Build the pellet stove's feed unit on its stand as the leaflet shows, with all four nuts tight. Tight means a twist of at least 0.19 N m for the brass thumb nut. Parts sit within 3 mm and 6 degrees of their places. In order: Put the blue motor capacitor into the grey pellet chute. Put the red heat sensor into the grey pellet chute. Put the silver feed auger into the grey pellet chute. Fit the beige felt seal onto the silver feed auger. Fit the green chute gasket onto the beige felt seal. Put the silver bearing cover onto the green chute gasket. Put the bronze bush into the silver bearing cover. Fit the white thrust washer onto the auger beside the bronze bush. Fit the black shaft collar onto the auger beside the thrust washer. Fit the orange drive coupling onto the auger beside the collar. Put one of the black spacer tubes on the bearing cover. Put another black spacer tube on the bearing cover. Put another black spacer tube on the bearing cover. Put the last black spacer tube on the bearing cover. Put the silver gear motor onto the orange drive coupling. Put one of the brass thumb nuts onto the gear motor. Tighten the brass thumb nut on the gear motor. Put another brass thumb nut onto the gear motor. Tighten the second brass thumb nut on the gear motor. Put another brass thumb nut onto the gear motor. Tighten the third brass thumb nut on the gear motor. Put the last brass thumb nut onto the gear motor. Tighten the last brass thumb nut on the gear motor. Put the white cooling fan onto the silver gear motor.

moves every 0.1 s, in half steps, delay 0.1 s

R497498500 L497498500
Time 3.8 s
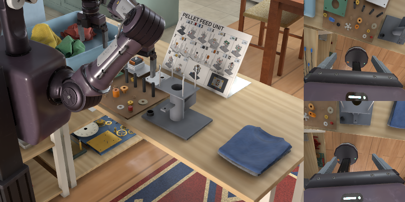C534 R489704608499600501582501443110e494624531 L442707675500600499583500444110e369635661

R497496500 L497496500
R496488498e501488504 L496488498e504490499
R498476497e501476504 L498478497e504478502
R499466498e502464506 L498466497e504468502
R497458500e500458507 L497458500e506462501
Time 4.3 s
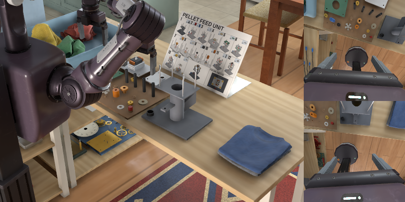C534 R489699608499600501582501443110e494619531 L442703675499600499583500444110e369630661

R497448500e496454505 L497450500e506456498
R497446500e496454505 L497448500e505456496
R496450498e496456505 L496450498e505458496
R496458498e499460506 L498458497e504462499
R499460498e500460507 L499460498e506462501
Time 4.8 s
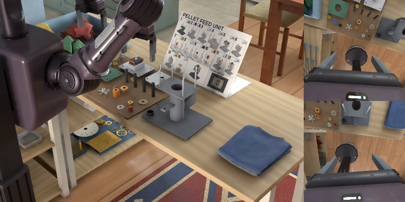C534 R488686608499600501582501443110e493607531 L442689675499600499583500444110e369618660

R499460498e500458507 L497458500e506460501
R497456500e499458506 L497456500e504460499
R497458500e500460507 L496460498e504462499
R497462500e502460506 L496462498e504464502
R498462497e502460506 L497460500e504462502
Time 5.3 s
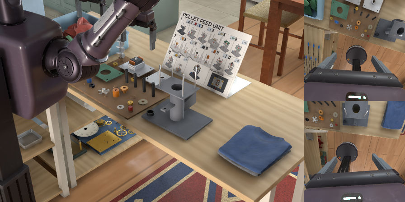C534 R489675608499600501582501443110e493596531 L442678675499600499583500444110e369607660

R498458497e502458506 L497460500e506460501
R497454500e499456506 L499456498e504458499
R497454500e498456507 L498456497e504460499
R496460498e500460507 L496460498e506462501
R496460498e502460506 L496460498e506462501
